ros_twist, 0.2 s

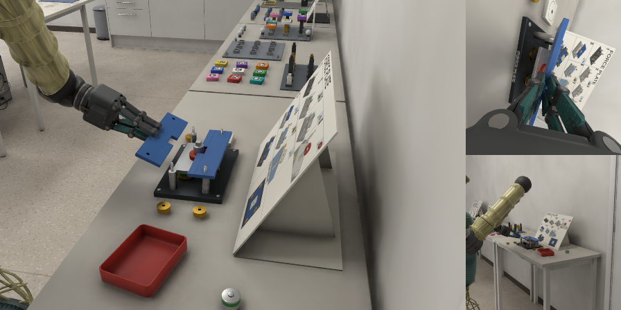R 640 96 923, 89 -16 -43, 42 -9 90, 7. Base. Camera 822 -769 1358, 1 87 -50, 100 0 1

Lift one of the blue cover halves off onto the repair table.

twist: {linear: {x: -0.042, y: 0.010, z: -0.009}, angular: {x: 0.19, y: 1.03, z: 0.03}}
gripper: {position: 0.000}
cmd_vel: {linear: {x: 0.000, y: 0.000}, angular: {z: 0.00}}
